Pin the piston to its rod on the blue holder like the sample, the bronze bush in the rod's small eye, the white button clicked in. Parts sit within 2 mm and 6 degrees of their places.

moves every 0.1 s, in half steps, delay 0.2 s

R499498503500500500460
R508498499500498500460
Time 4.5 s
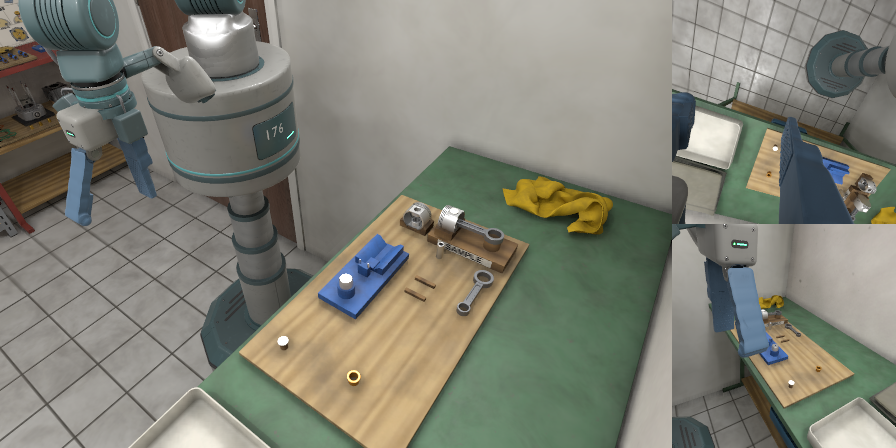C541 R421598382500600500556500583090e427461444

R522502491501494502460
R544510482504484505460
R562520472508476508480
R572532466509466511500
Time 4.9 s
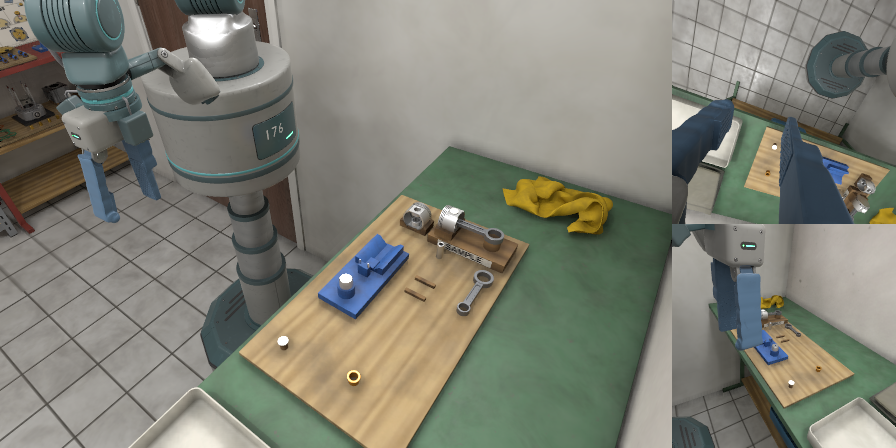C541 R424599381499600500553500585050e428462443

R572540464511460515500
R570544465509456518500
R566546466508456518500
R563546470508454518500
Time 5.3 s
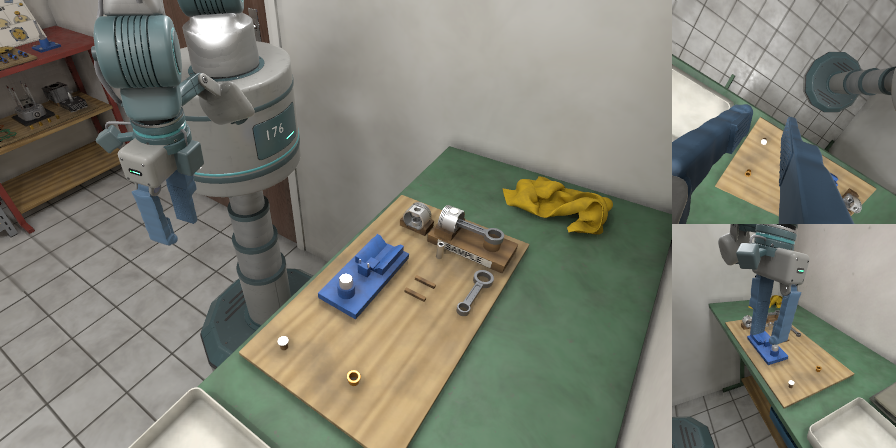C541 R439606373488599506531497595038e438469433

R561546470506452519500
R559546469504452520500
R556548468500452522500
R556548468498452522500
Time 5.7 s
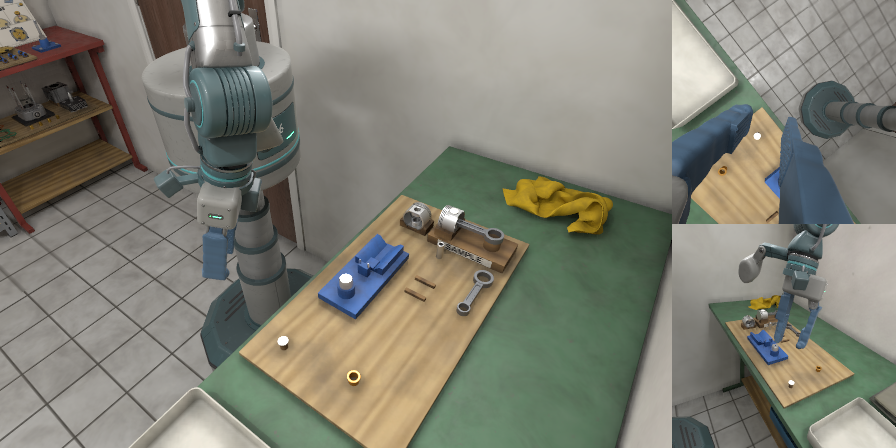C541 R452616366472596505498494600038e451480424

R556550468498452520500
R556550468496452521500
R557550466493454520500
R559552465491454519500
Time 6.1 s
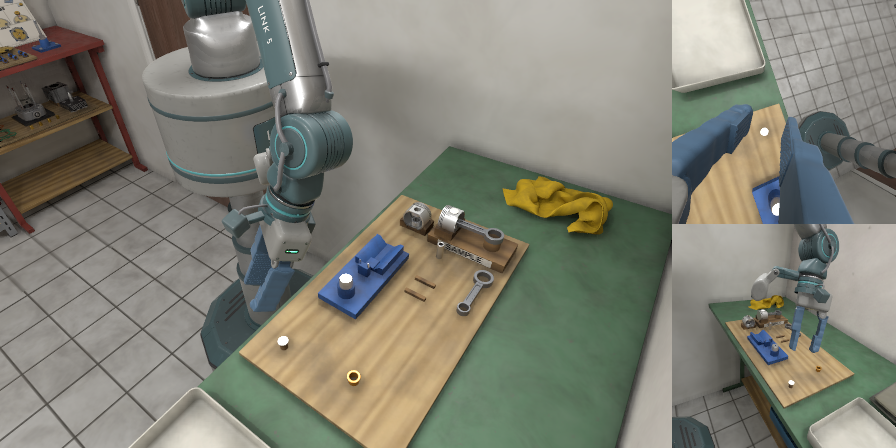C541 R463626360459591496470491595038e466493419

R559554465489454520500
R561556464488456518500
R565558463487458516500
R566560462488462512500
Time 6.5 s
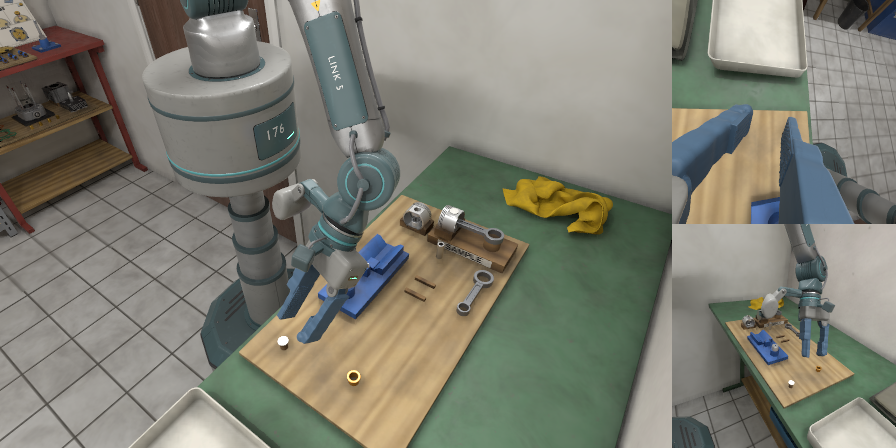C541 R477639351450583474439488578038e479506417

R563560465489466509500
R553552472490476506500
R538540482493486503500
R520524490496494502500
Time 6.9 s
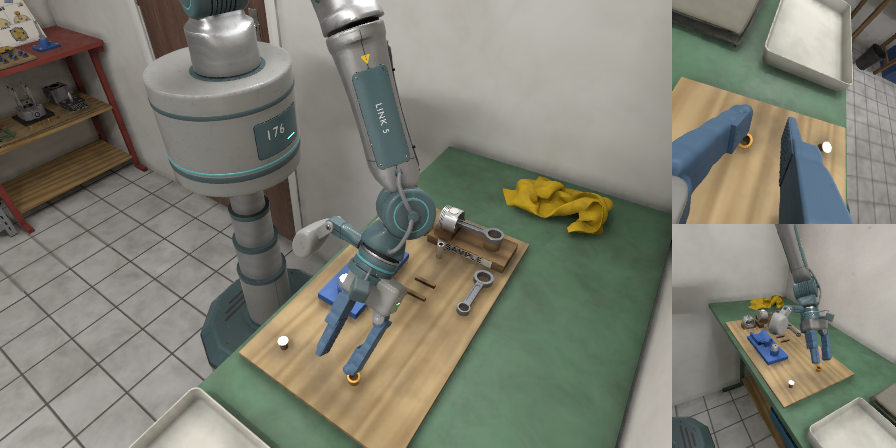C541 R490651343452576455422487561038e489522417

hold
R501498502499498498500
hold
R499496503499500498493
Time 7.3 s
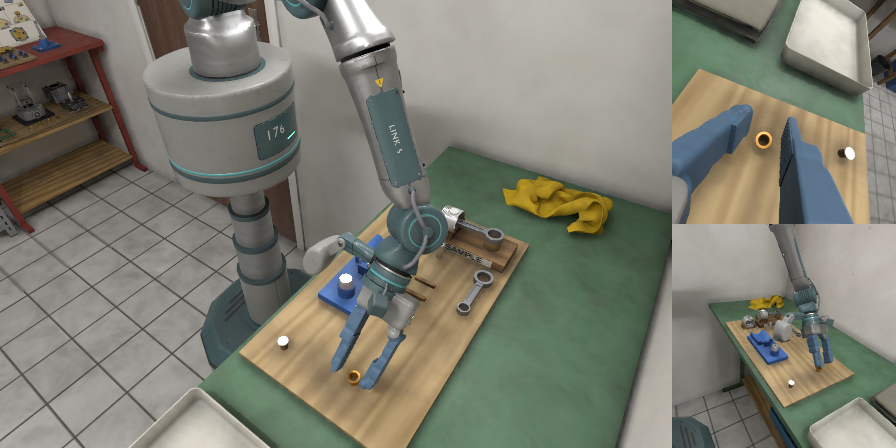C541 R494656341453574452420487558038e492530417

R499502503
R499508503
R501516502
R501518502
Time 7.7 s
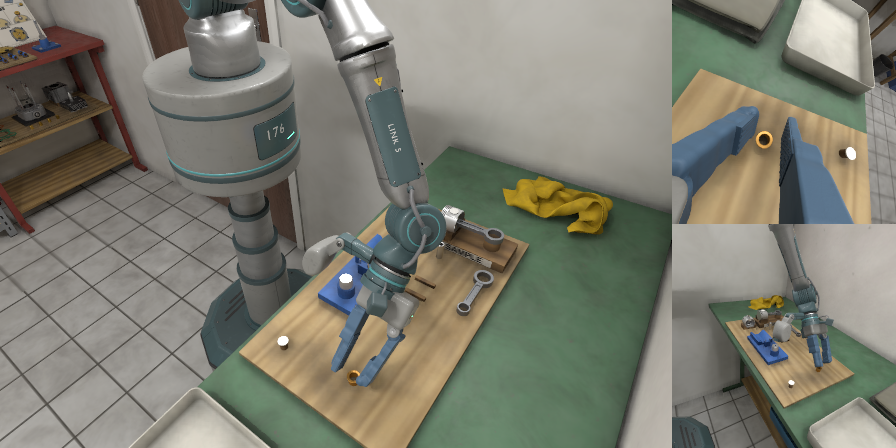C541 R494657341454574452420488558031e492530417

R501518502
R503514501
R503512501
R503508501
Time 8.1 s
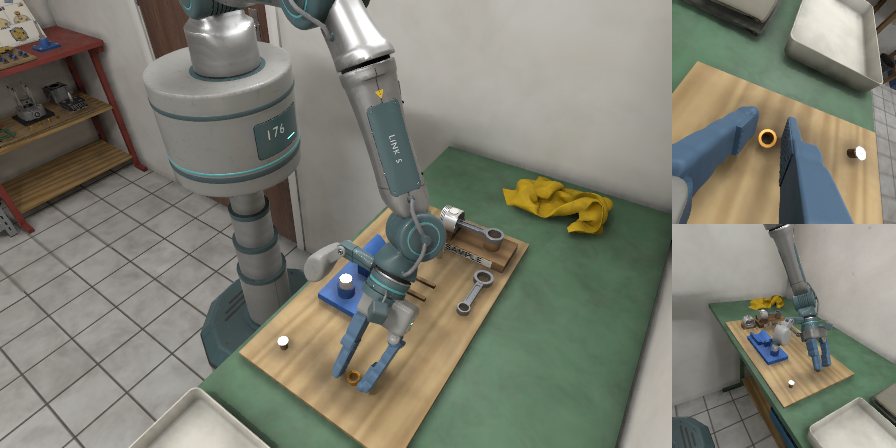C541 R494661341454574452420488558031e492534416

hold
hold
R499498503
hold
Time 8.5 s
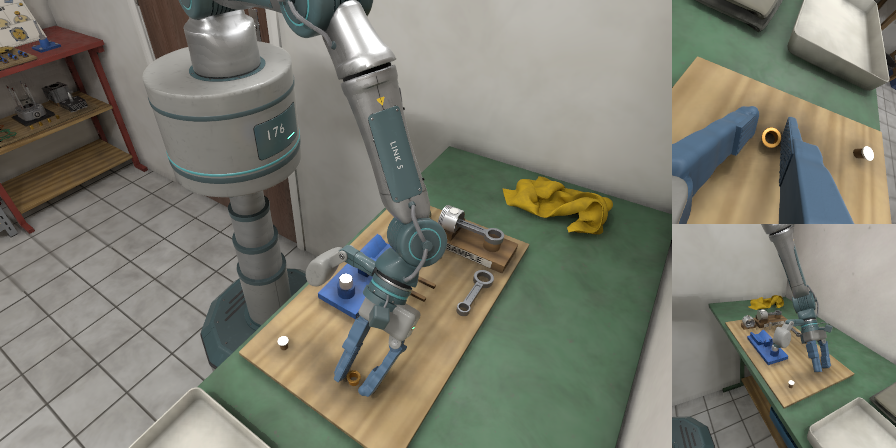C541 R495663341454574452420488558031e493536416

R499498503501500502469
hold
hold
hold
R502494504
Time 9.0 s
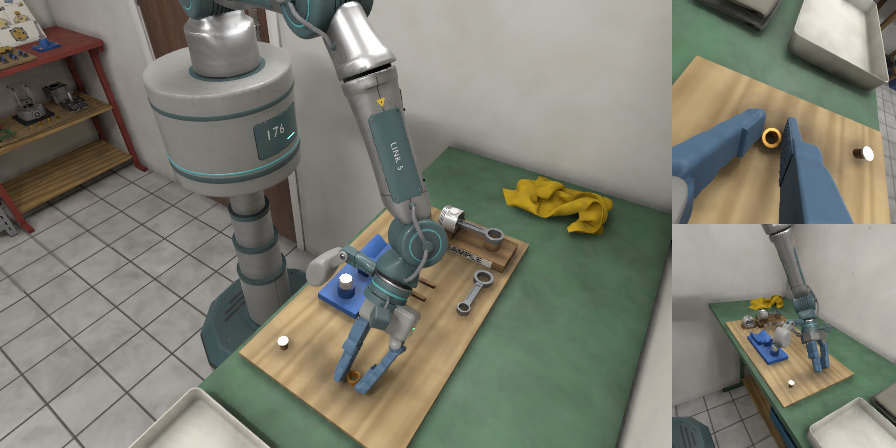C541 R495663341453574452420487558022e493537416

R508484508499500498500
R517474515
R539470527501500497500
R561472542506500498500
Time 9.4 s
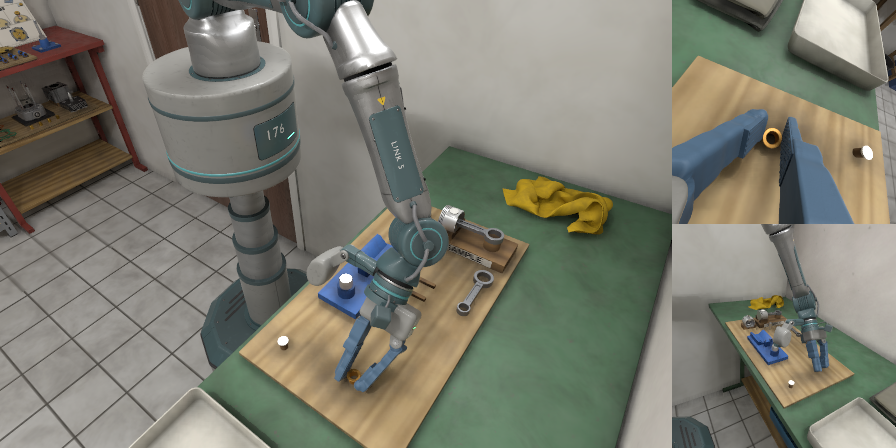C541 R496662341453574452420487558021e493536416

R584474556511500495500
R598476564513500495500
R602482568515500494500
R602488568517500493500
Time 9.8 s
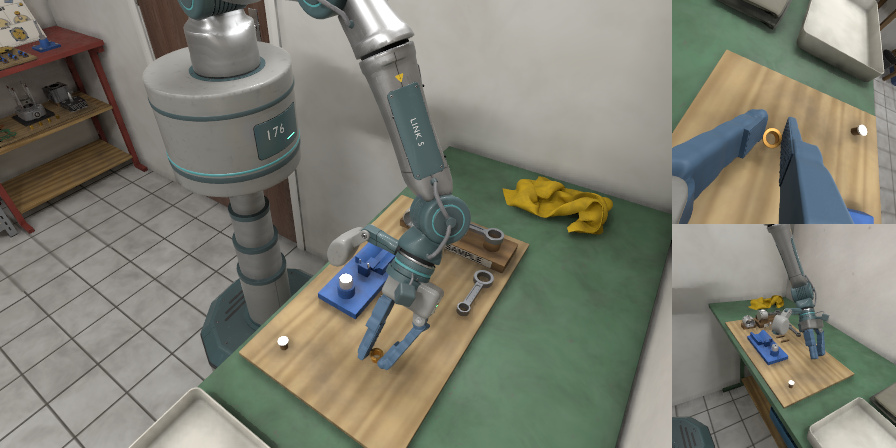C541 R507657349455577454419487557021e499531422

R602492568518500492500
R601498566517500493500
R595504562515498494500
R583510554510498494500
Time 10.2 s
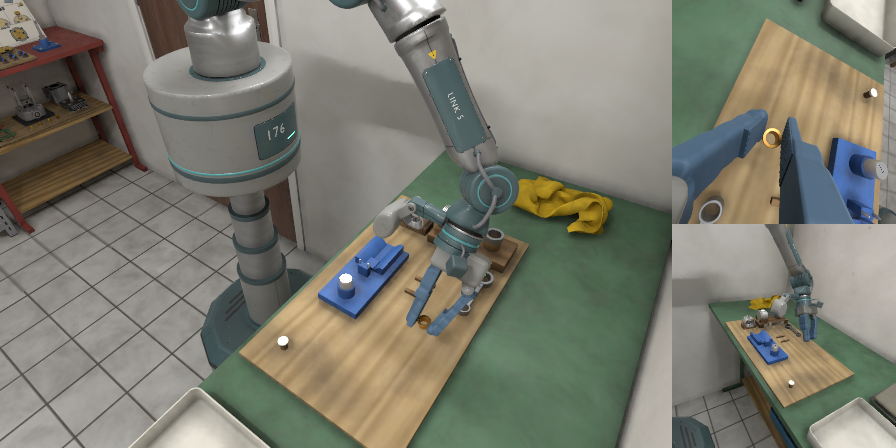C541 R529654362458583463419484556021e507531430

R557516539507500495500
R532518526
hold
R502502504
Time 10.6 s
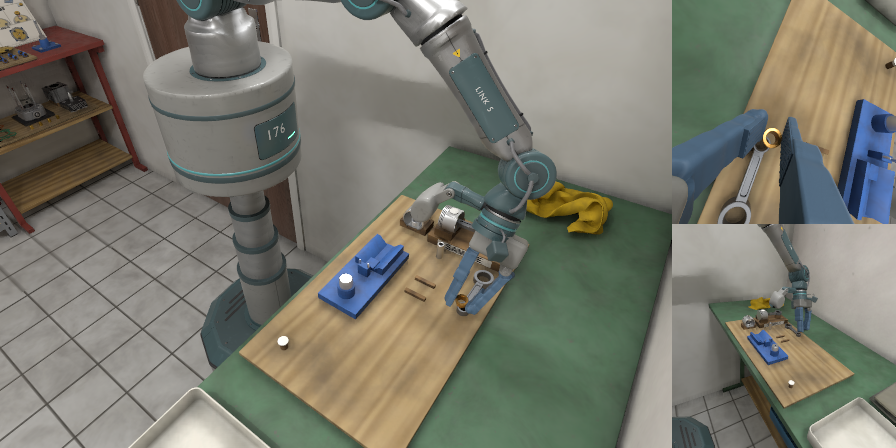C541 R546657373461587470418482554021e513537436

hold
hold
hold
R498496501
